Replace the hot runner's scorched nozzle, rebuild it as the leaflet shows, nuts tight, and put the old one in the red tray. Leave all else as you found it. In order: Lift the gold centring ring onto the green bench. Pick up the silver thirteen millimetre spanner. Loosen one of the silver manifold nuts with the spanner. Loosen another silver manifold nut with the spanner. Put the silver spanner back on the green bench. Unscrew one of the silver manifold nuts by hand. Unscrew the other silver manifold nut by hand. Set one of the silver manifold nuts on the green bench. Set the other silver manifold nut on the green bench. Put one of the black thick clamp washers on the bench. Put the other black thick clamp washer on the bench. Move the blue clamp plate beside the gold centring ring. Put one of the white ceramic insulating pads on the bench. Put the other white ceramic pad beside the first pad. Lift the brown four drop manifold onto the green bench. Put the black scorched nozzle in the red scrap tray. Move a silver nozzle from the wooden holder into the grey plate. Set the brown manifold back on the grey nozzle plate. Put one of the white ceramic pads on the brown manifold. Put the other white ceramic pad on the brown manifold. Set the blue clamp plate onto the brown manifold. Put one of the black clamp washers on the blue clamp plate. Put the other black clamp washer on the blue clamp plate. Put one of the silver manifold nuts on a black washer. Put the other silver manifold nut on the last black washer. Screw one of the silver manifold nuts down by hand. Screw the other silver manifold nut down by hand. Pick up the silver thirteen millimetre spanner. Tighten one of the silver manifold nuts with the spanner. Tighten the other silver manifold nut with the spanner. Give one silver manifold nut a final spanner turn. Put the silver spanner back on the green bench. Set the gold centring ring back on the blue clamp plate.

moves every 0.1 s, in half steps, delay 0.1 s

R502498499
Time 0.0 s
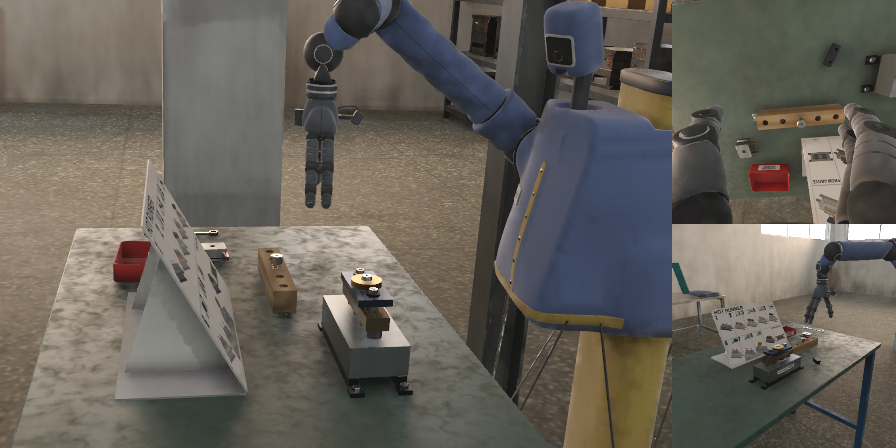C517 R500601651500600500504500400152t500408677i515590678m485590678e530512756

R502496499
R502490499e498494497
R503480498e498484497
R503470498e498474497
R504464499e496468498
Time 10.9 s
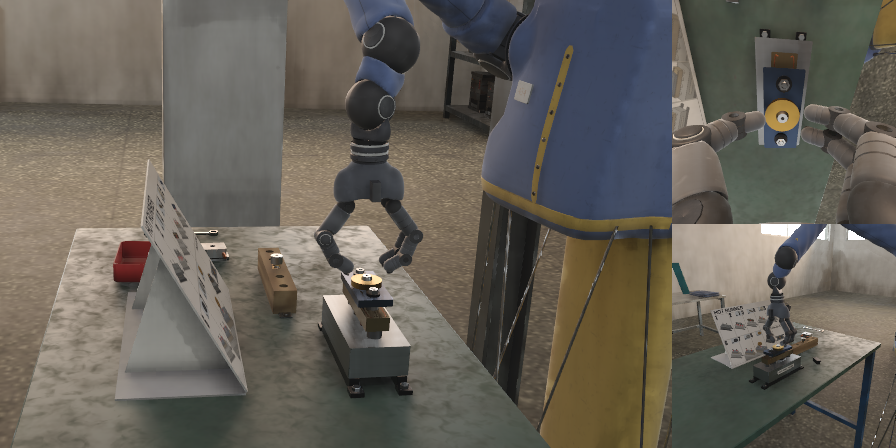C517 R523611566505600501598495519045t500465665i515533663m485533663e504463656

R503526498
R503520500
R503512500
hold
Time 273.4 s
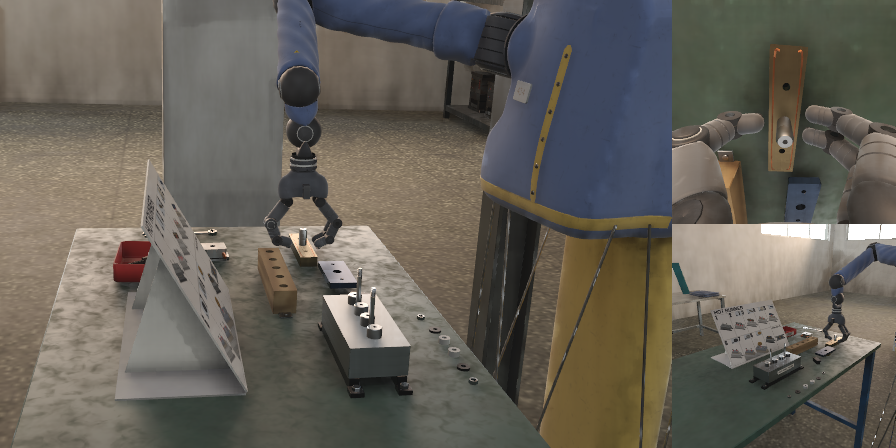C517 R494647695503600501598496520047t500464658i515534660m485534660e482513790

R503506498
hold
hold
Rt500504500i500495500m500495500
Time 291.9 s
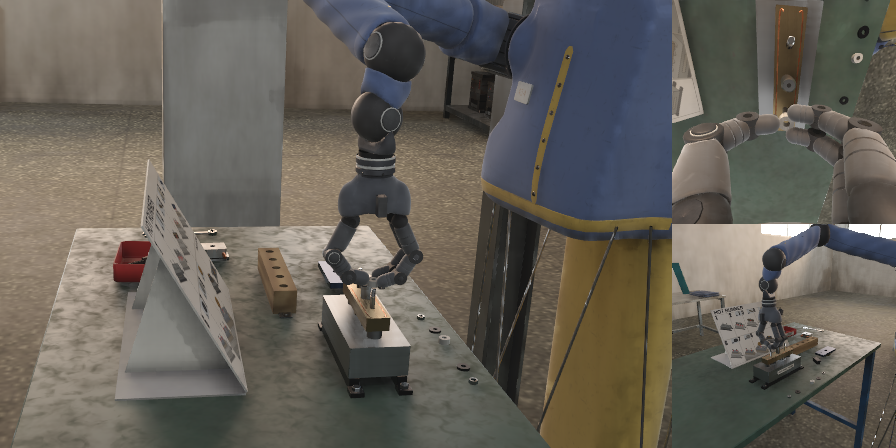C517 R524614554504600501598496520007t500484659i515513660m485513660e491494652

R504506499
R504506499
R503506500
R501514502
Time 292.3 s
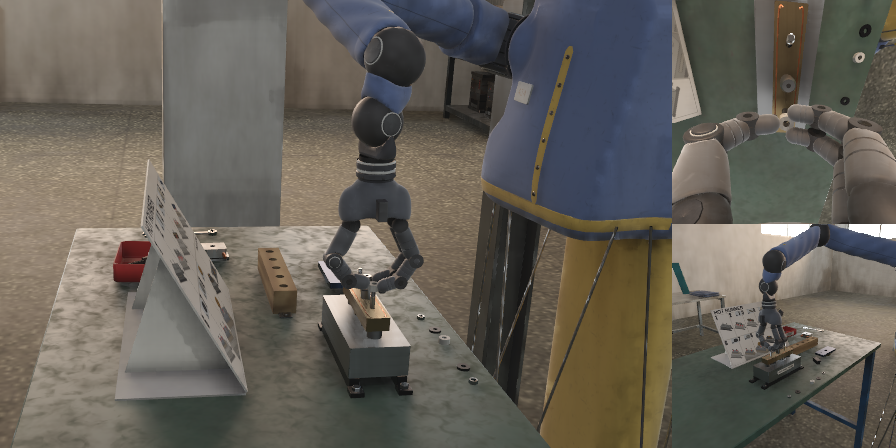C517 R524616554504600501598496520007t500484659i515513660m485513660e491494652

R501522502
R502528499
R502528499
R503524500
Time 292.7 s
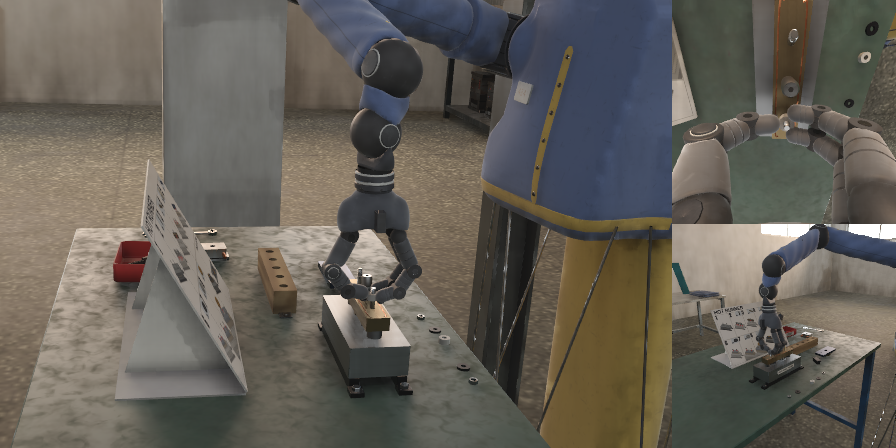C517 R524621554504600501598496520007t500484658i515513660m485514660e491497651

R503514500
hold
R503500500
hold
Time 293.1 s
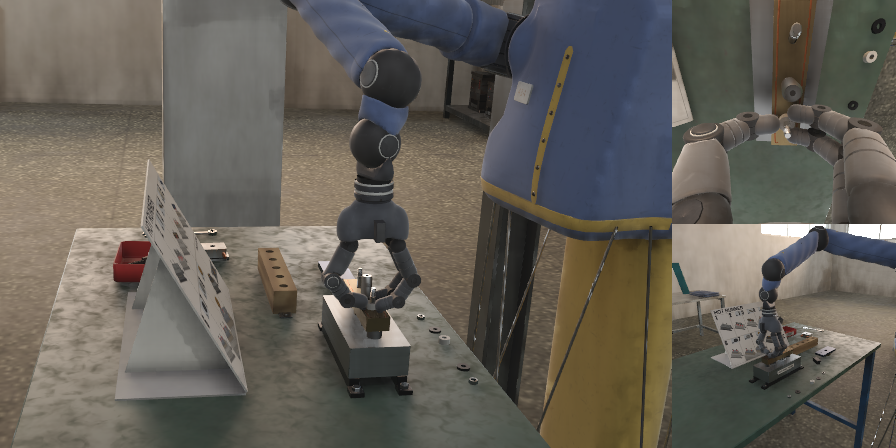C517 R524624554504600501598496520007t500484658i515513660m485514660e491499651

hold
Rt500502499m500498499
Rt500501500i500499500m500499500
Rt500499500i500501500m500501500
Rt500498500i500502500m500502500
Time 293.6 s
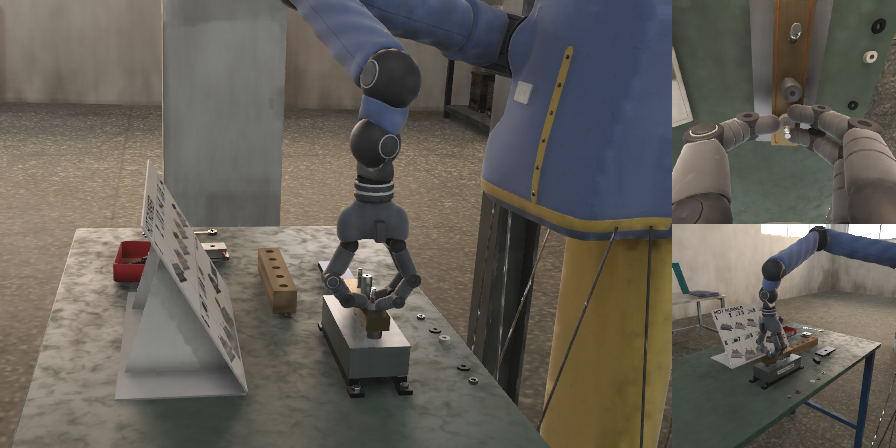C517 R524624554504600500598496520007t500484658i515513660m485514660e491500651

Rt500496500i500504500m500504500
Rt500495500i500505500m500505500
Rt500492501i500508500m500508500
Rt500493501i500505500m500508500
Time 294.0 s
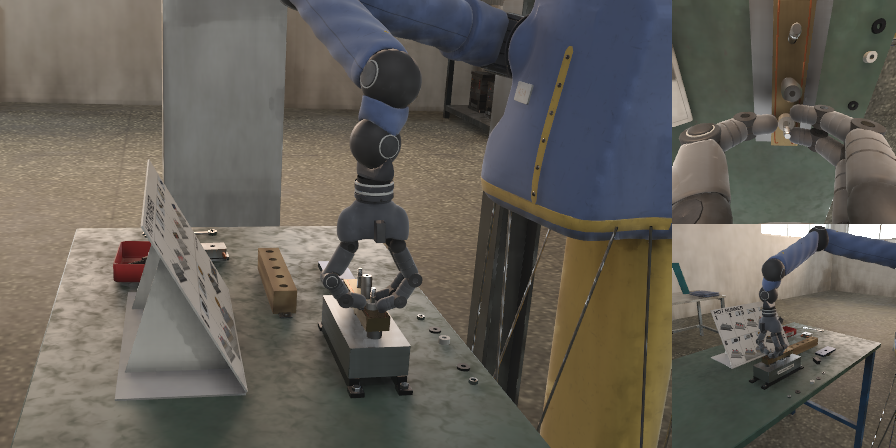C517 R524624554504600501598496520014t500480658i515517660m485517660e491500651

Rt500494501
Rm500501500
Rt500501500m500499500
Rt500503500m500498500
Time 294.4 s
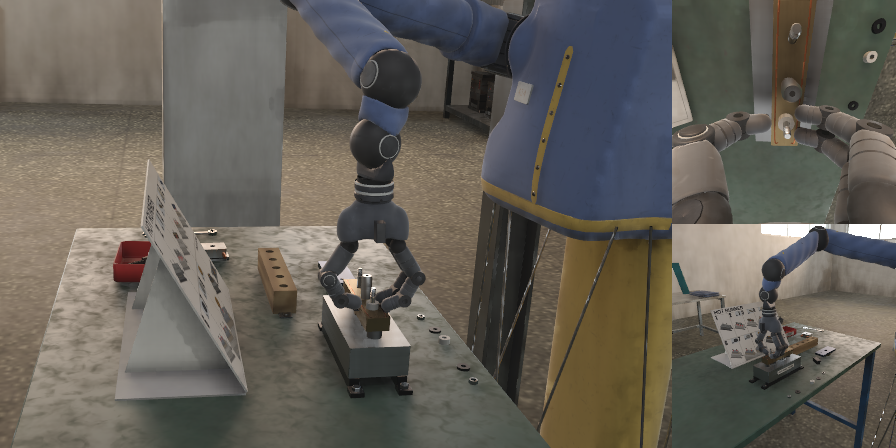C517 R524624554504600501598496520027t500473659i515522660m485524660e491500651

hold
Rt500502500
hold
R503496500
R503482500
R506464501
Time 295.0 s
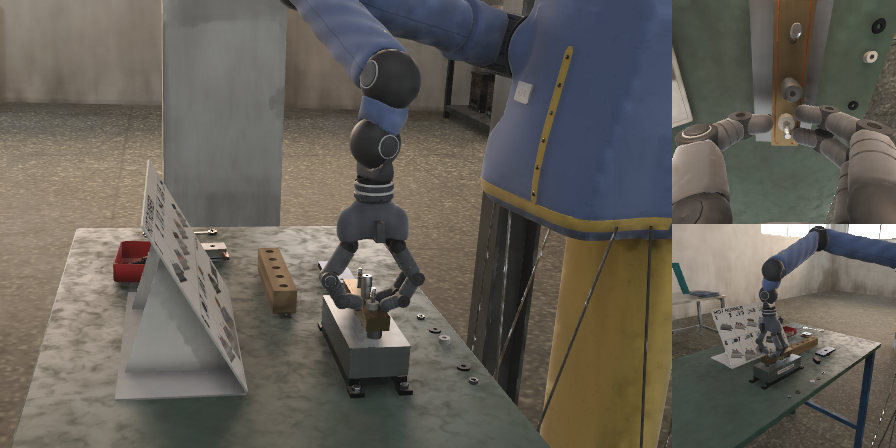C517 R524624554504600501598496520024t500476659i515522660m485522660e491500651

R514440509t500502499i500498500m500498500
R528428524t500504498i500497499m500496499e502454519
R555450546t500501500i500499500m500499500e495466524
R582490568i500501500m500501500e487494525
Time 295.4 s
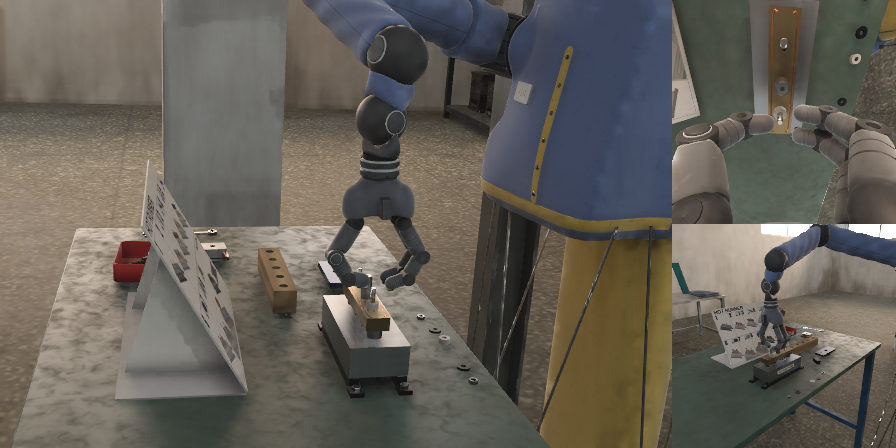C517 R527613556504600500598496520020t500478658i515520660m485520660e491493654

R590532575e484524515
R587558575e485542504
R579574565e486554495
R573586560e490566487
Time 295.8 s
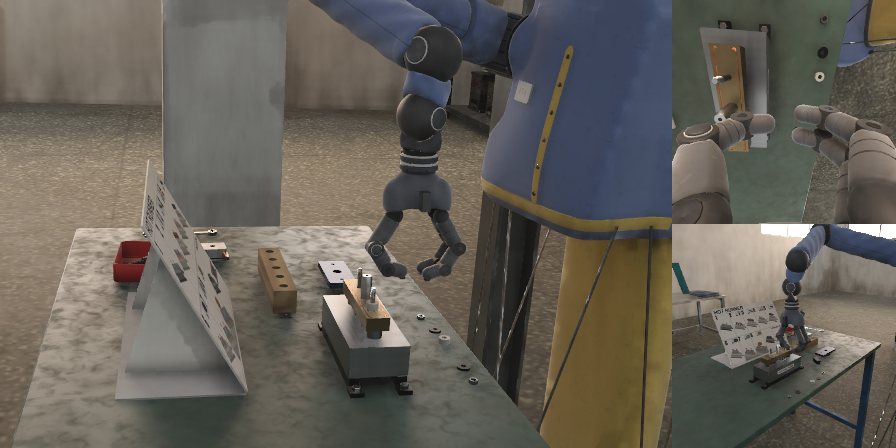C517 R544617570503600500598497520021t500478658i515521660m485521660e488494657

R563594553e494572482
R554596545e494574485
R535582529502500499500e498566484
R518558514e497546492
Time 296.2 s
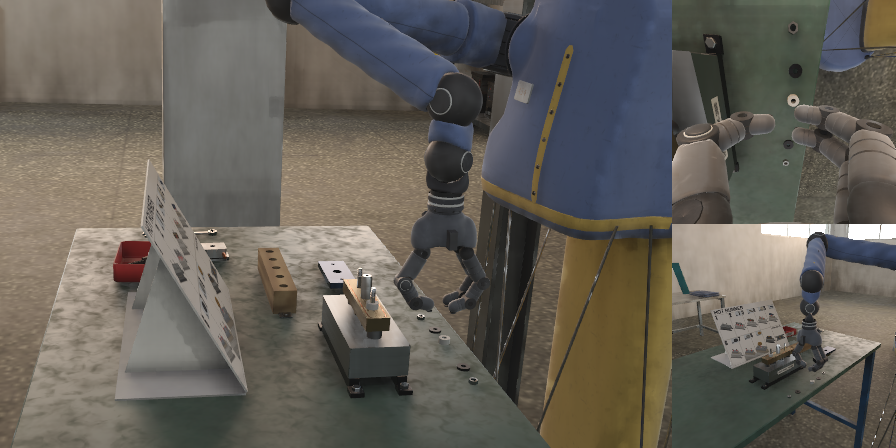C517 R557636582504600500598496520021t500478658i515521660m485521660e487508654

R507528502
R506510501
hold
hold
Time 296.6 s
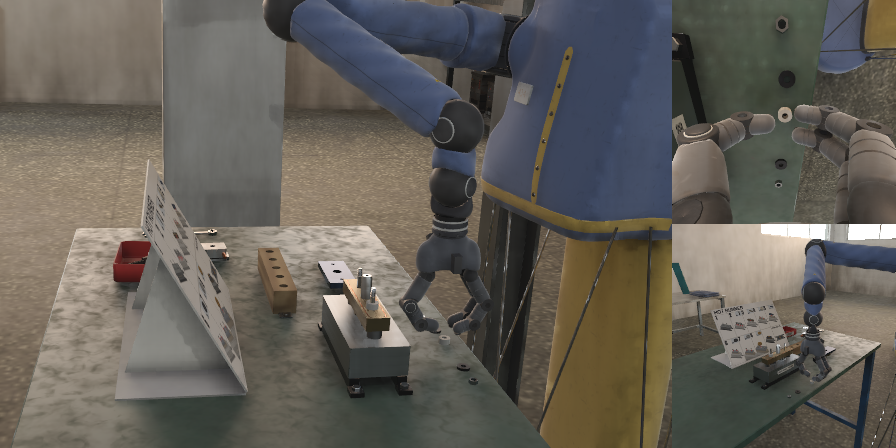C517 R559645583504600501598496520021t500478658i515521660m485521660e487514652

R500514500
R500526500
R502528499
R504520499
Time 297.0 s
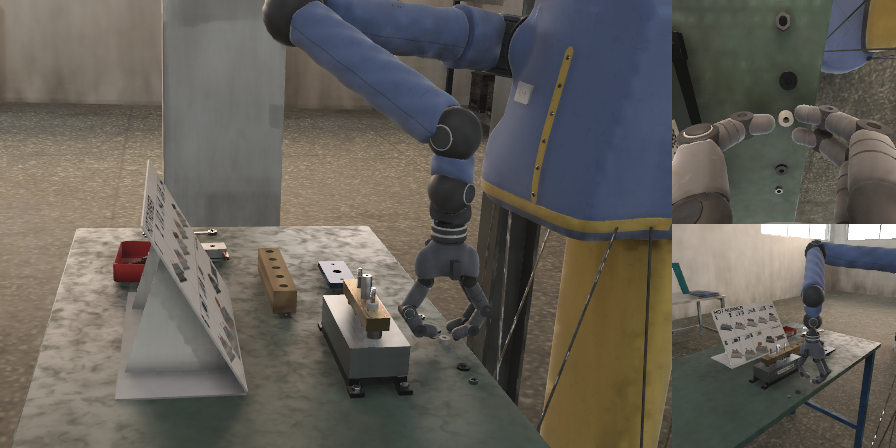C517 R559648583504600501598496520021t500478658i515521660m485521660e487516652

R503512500
hold
R503500500
Rt500503501i500496500m500496500
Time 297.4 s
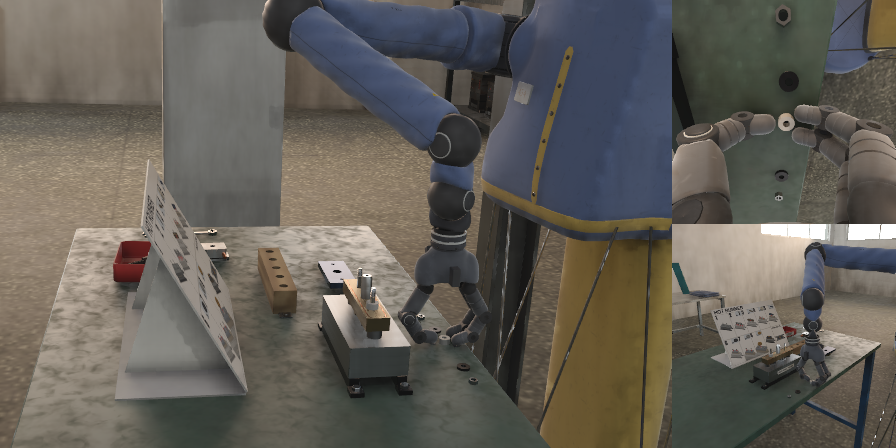C517 R559651583504600501598496520020t500478658i515521660m485521660e487519651

Rt500504501m500495500
Ri500495500m500495500
Rt500503500i500495500m500495500
Rt500503500i500495500m500495500
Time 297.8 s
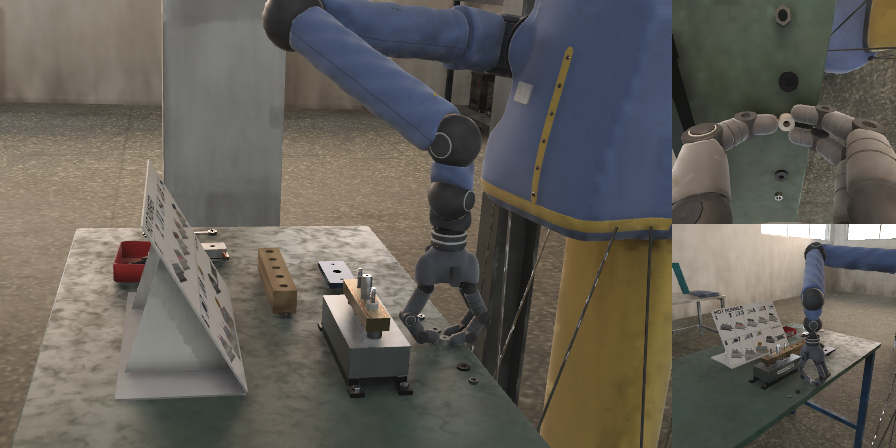C517 R559650583504600501598496520012t500482658i515517660m485516660e487518651

Rt500498500i500495500m500500501
Rt500499500i500500499m500500499
Rt500501499i500500499m500499499
hold
